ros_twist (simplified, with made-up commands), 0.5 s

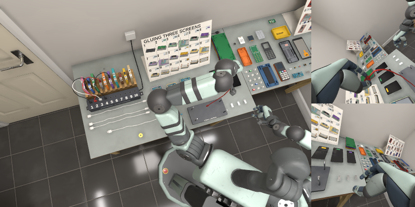R 445 -36 151, -3 38 -92, 99 10 1, 13, tips 13 21 105, 13 57 106, 5 36 63, -8 34 56. L 420 216 425, 4 6 -100, -87 49 0, 4, tips 11 -27 104, 13 -51 105, 5 -37 52, -8 -36 47. Base. Camera -56 339 1253, 24 11 -96, 49 -87 2

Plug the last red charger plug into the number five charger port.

right_twist: {linear: {x: -0.034, y: 0.008, z: -0.001}, angular: {x: 0.04, y: 0.02, z: -0.11}}
right_gripper: {position: 0.013}
right_thumb: {thumb_x: 0.000, thumb_y: 0.000, thumb_z: 0.000}
right_index: {index_x: 0.000, index_y: 0.000, index_z: 0.000}
right_middle: {middle_x: 0.000, middle_y: 0.000, middle_z: 0.000}
right_ring: {ring_x: 0.000, ring_y: 0.000, ring_z: 0.000}
left_twist: {linear: {x: 0.008, y: -0.015, z: -0.003}, angular: {x: -0.01, y: 0.01, z: 0.54}}
left_gripper: {position: 0.000}
left_thumb: {thumb_x: 0.000, thumb_y: 0.000, thumb_z: 0.000}
left_index: {index_x: 0.000, index_y: 0.000, index_z: 0.000}
left_middle: {middle_x: 0.000, middle_y: 0.000, middle_z: 0.000}
left_ring: {ring_x: 0.000, ring_y: 0.000, ring_z: 0.000}
cmd_vel: {linear: {x: 0.000, y: 0.000}, angular: {z: 0.000}}
